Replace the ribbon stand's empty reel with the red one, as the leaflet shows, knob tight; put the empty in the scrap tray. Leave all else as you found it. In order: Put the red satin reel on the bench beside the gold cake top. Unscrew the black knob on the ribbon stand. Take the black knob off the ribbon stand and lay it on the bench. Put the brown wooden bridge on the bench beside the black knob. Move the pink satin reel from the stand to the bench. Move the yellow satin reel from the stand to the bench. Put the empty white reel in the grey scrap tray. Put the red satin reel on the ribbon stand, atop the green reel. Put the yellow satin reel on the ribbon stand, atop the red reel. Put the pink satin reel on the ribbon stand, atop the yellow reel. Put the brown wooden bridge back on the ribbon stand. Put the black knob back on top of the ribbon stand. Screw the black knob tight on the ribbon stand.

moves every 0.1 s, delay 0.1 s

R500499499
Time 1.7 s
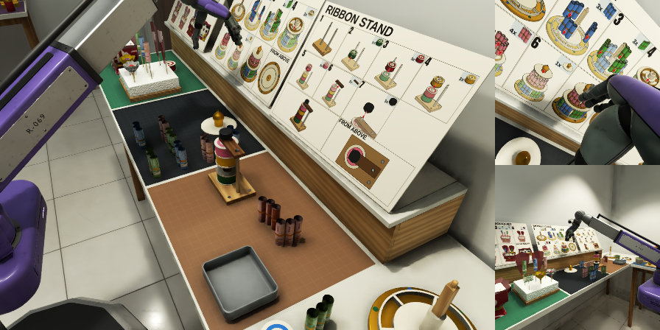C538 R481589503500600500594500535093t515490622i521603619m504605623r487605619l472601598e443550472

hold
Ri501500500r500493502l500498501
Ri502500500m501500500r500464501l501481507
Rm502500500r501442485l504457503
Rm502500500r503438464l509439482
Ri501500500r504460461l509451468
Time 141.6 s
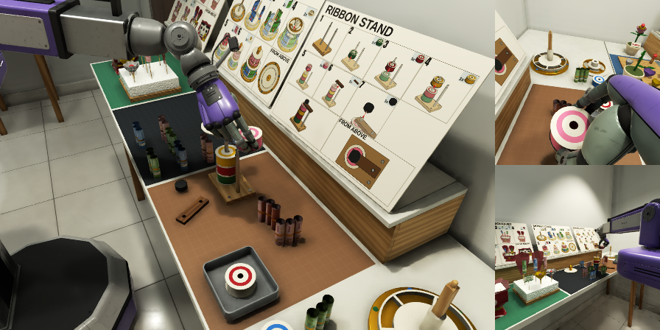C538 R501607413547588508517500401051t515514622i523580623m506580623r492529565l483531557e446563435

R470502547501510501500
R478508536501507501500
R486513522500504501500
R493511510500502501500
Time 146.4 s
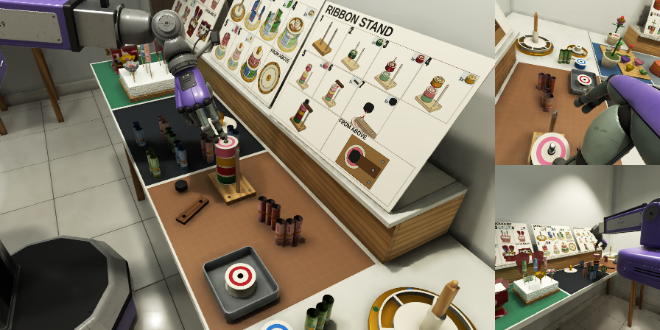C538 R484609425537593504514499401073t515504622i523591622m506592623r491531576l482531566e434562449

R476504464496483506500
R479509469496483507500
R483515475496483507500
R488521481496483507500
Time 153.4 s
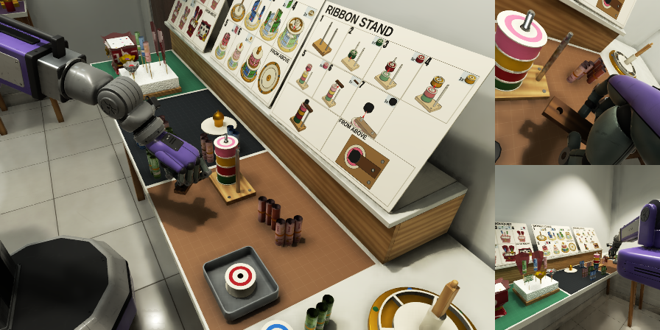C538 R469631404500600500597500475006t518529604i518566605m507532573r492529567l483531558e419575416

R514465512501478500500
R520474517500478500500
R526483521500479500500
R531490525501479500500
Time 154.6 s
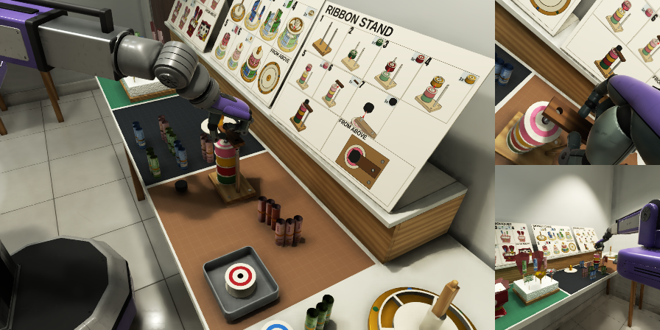C538 R494617423499600500589501545006t518529604i518566605m507532573r492529566l483531558e447564414

hold
R499502500501500502500
R499504500501500504500
R500506500500501504500
R500505500
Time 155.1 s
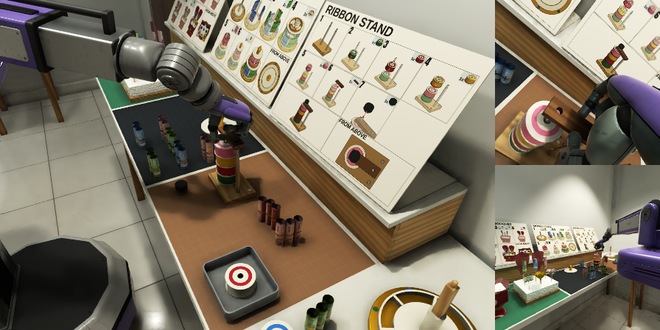C538 R493618423497600501589502545006t518529604i518566605m507532573r492529566l483531558e448565414

R499503500
hold
hold
hold
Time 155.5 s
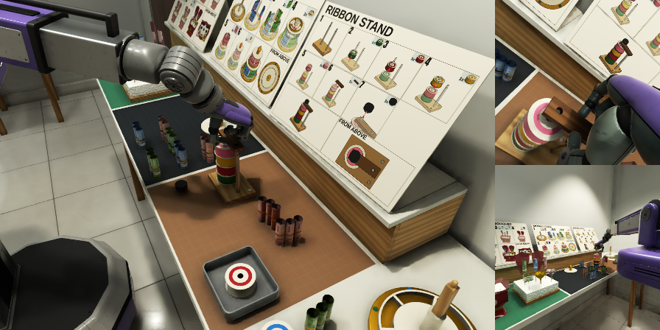C538 R493620423495600500589504544006t518529604i518566605m507532573r492529566l483531558e449566414

R500500500500499500500
R500501500
R500503500
R500504500
hold
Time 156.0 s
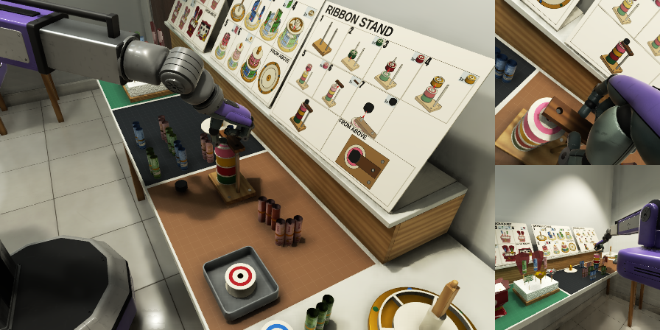C538 R494621423495600500589504545006t518529604i518566605m507532573r492529566l483531558e449567414

hold
hold
R498505500
R498509500499500499500
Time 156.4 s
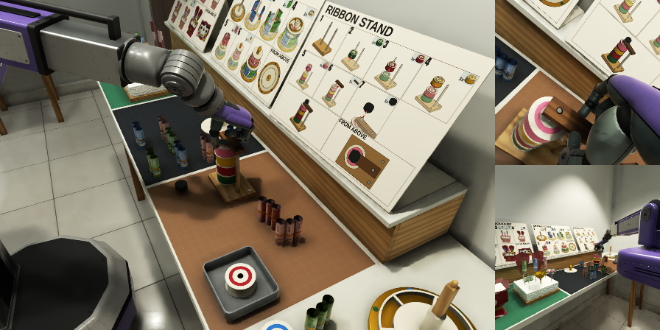C538 R494622423495600500589504545006t518529604i518566605m507532573r492529566l483531558e449567414

R498508500
R499503500
hold
hold
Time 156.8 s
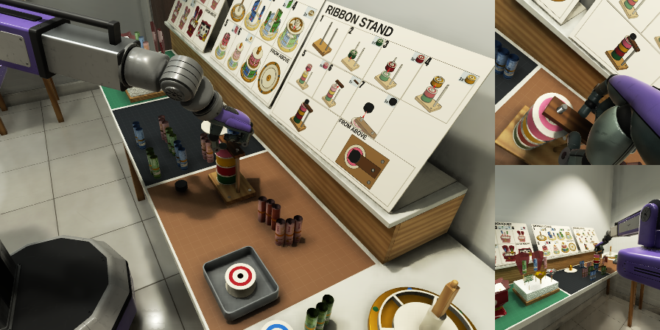C538 R493624423496600500589504545006t518529604i518566605m507532573r492529566l483531558e448570414

R500499500500501500500t500501499i501498499r500500499
Rt499500500i500499500r500500501
Rt500499500i500501500r499500500
Rr500500499
R499499500500501500500t500498500i500501500r500500499
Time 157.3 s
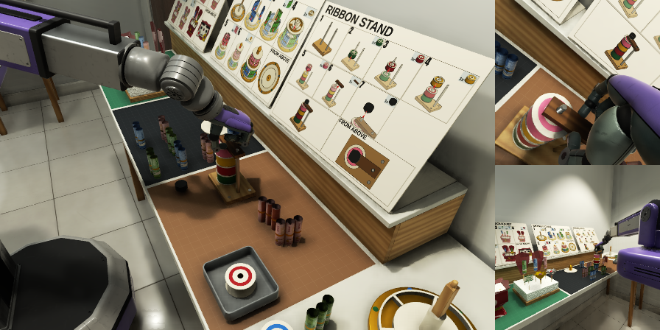C538 R493624423496600500590504544006t518528604i518567605m507532573r492529567l483531558e448570415

Ri500501500
Rt499495500i499505500m500500501r500500501
R500496500t499493501i499508500m500501507r500500503l500500506
R500480500t499493502i499508500m500502509l500500505
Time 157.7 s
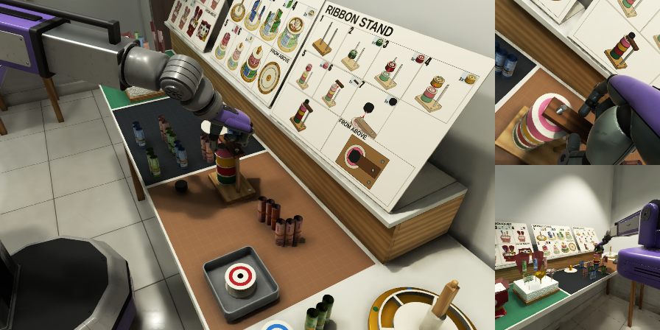C538 R493624423496600500590504544010t517526604i518569605m507532573r492529567l483531558e448570415

R497464500500498500500m500503509r499500503l500500506
R483461501500495500500m500503507r499501503l500501507
R468469501500493500500m500502505r499501503
R454482501501490499500r500501503
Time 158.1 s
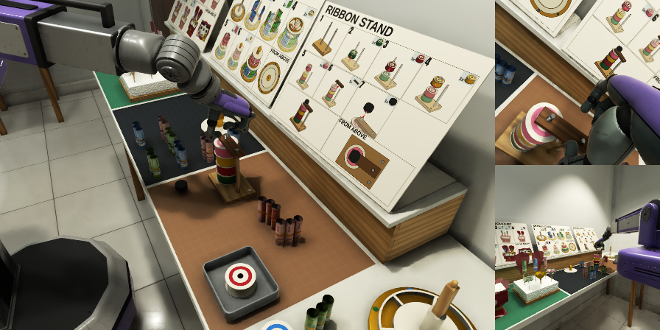C538 R492613423496600499589504546022t517519606i517577605m507535583r492529572l482530564e446561415

R447494501501488499500r500501503l500502504
R445508501501486499500m500500501r500501503l500501502
R449520500501485500500l500501502
R461535500501483500500
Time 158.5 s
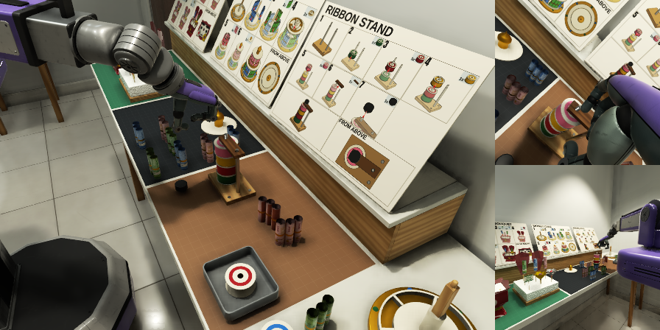C538 R472610424498600499581502559023t516519606i517577605m507536586r492531577l482532569e429558413

R476546500501483500500
R489552500501484500500
R496550499500486499500
R499541500500489499500
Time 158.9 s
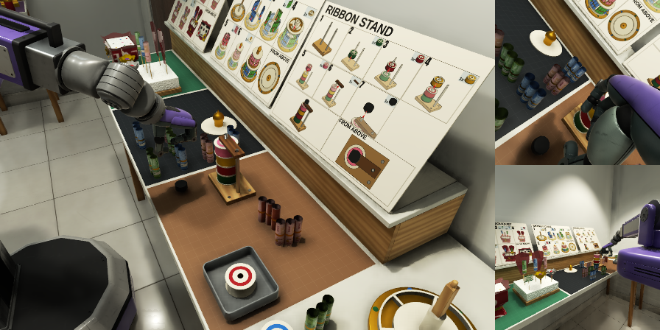C538 R461627424499600500565500576023t516519606i517577605m507536587r491531578l482532570e423572410

R499529501500493500500
R499515501500496500500
hold
hold
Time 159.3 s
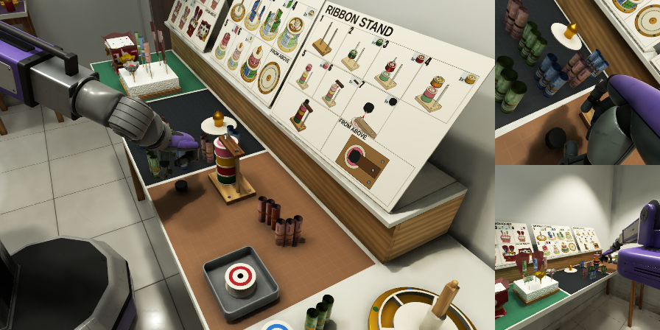C538 R461640424500600500556500583023t516519606i517577605m507536587r491531578l482532570e426583408

hold
Rt500499501i500502502m500501501
Rt501495506i500508509m499506511
Rt502486512i502517513m498522527
Rt500478514i504522511m499552534
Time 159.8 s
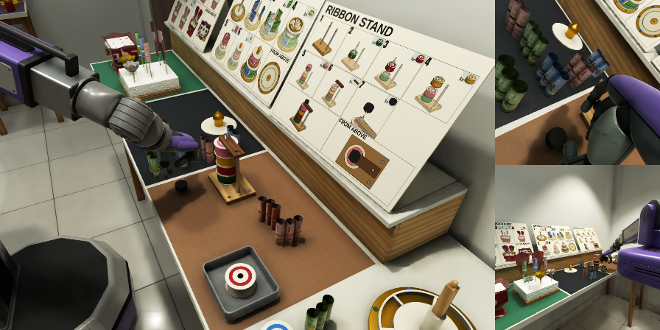C538 R461640424500600500556500583026t517517608i516579608m506537589r491531578l482532570e426583408

Rt497477510i506518506m501560525
Rt499485504i506510501m502542510
Rt500492501m501524501
Rt500497500m500509499
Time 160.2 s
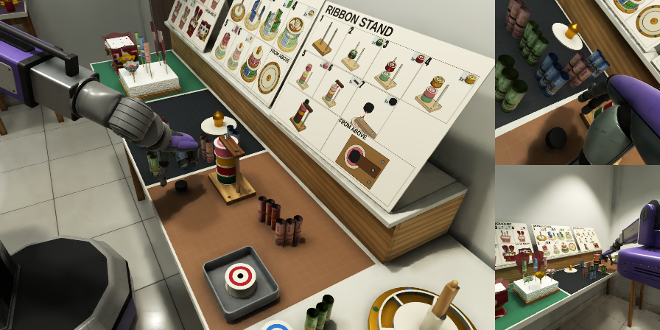C538 R461640424500600500556500583092t516493622i522603619m506596624r491531578l482532570e426583408

Rt499499500
R500503500t499504500i500497501m500496500
R500508500t499508500i500494502m500491500
R500512500t499511500i500491503m500489500
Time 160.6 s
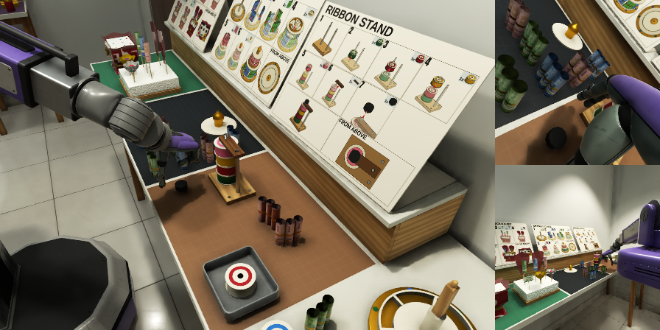C538 R461640424500600500556500583093t516491622i524603619m506604623r491531578l482532570e426583408

R499513500t499510500i500490503m500490500
R499513500t500510500i500490502m500490500
R499513500t500510500i500489501m500489500
R500514500t500509500i500489501m500489500
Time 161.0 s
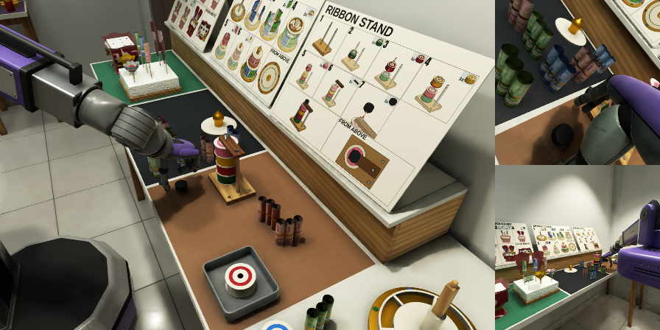C538 R461645424500600500556500583073t515503622i524591622m506590623r491531578l482532570e426587408

R500514500t500508500i500489500m500489500
R500511500t500506500i500491500m500495500
Rt500506500i500498500m500495500
Rt500506500i500498500
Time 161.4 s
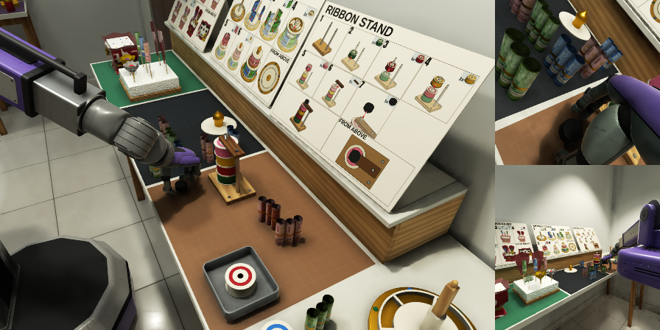C538 R461651424500600500556500583050t515514622i524578623m506578623r491531578l482532570e427592408

Rt500498499i500497500m500496499
Rt500502499i499494500m500495499r500499496l501500498
Rt500499500i500499500m501500500r499500500l501500501
Rt500502500i500499500m501500500r500500501
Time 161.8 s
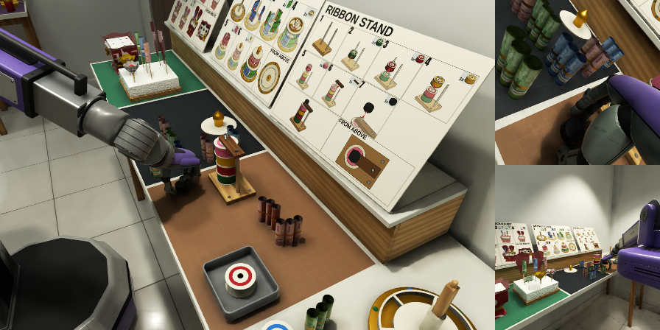C538 R461651424500600500556500583043t515516622i524574623m506574623r491531577l482532570e427592408

Rt500503500i500497500m500498500
Rt500505500i500493500m500495500
Rt500505500i500493500
Rt500505500i500493500m500495500
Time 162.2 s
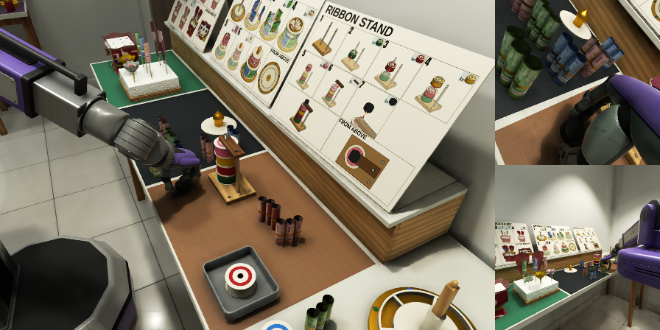C538 R461651424500600500556500583035t515520622i524569623m506570623r492531579l482532570e427592408

Rt500505500i500493499m500495500l500501500
Rt500505500i500493499m500495500
Rt500500499i500499500m500495500
Rt500500499m500497500
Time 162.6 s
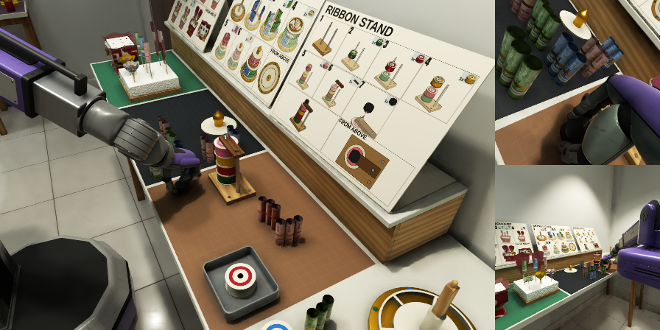C538 R461651424500600500556500583027t515523623i524564623m507565623r492531579l482532570e427592408

Rt501507498i499498499m500499499r500500498
Rt501510498i499497499m500499499r500499496l501499497
Rt500508499l501499496
Rm500497499r500499496
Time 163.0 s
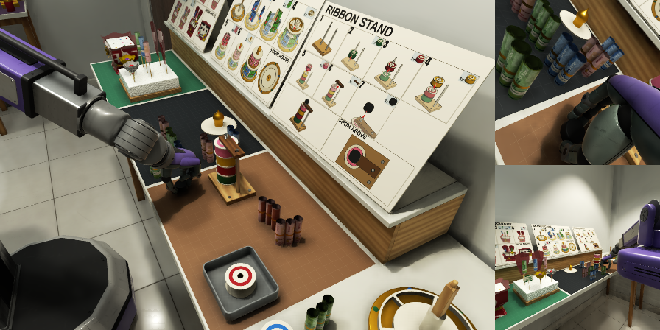C538 R461651424500600500556500583026t515524622i524564623m507565623r492531576l482532569e427592408

Rr500499496l501499496
Rr500499496
Rt501506499r500499496l501500497
R499497500
R500490501500498500500
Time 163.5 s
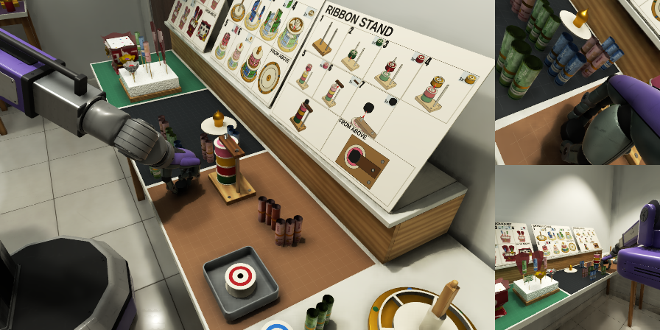C538 R461651424500600500556500583026t515524622i524564623m507565623r492529572l483531564e427592408

R500482501500494500500r500500497
R500473500500488500500
R499467499500484500500
R499463499500482500500t501507499i500496500m499496499l501500500
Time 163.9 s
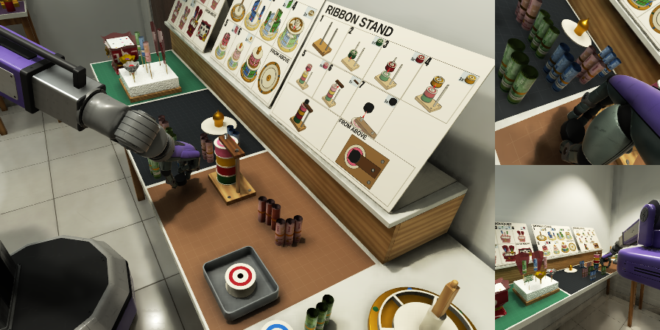C538 R461645424500600500549500587026t515524622i524564623m507565623r492529570l483531562e428587407

R499461500500481501500t501508498r500500497l501500499
R500461500500481501500t501509498
R502461500500480501500m500496498r500500497l501500498
R503462500501480500500i499496499r500500497
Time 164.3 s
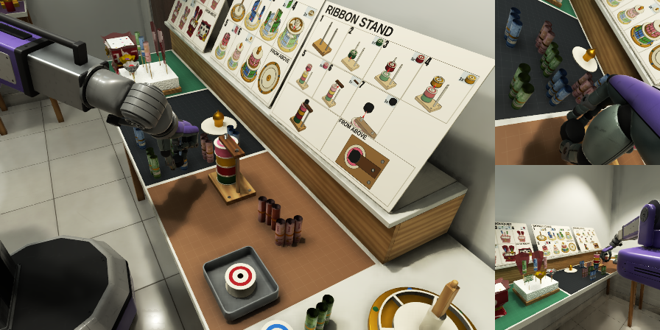C538 R461630424500600500526500597025t515524622i524564623m506565623r492529568l483531561e434575406

R505465501501480500500t500508498
R508469502500481501500
R512474503500481501500
R517479504500481501500
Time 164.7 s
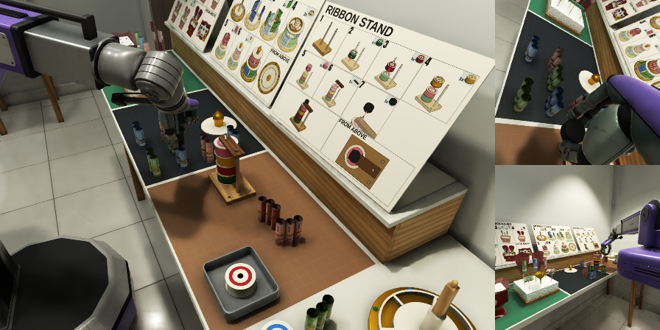C538 R463616424500600500498500600025t515524622i524564623m506565622r492529567l483531559e443563405

R521484505500480500500
R526490506500480500500
R530494507500480500500
R533497508500481500500r499500498
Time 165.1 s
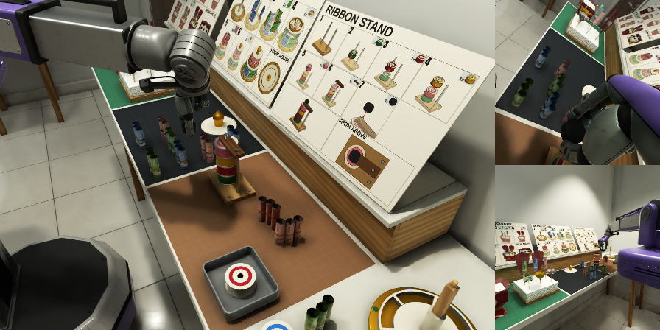C538 R471609426500600500471500596025t515524622i524564623m506565622r492529567l483531559e458558408

R534499509500481500500
R533500508500482500500
R529503507500484500500
R519508504500488500500
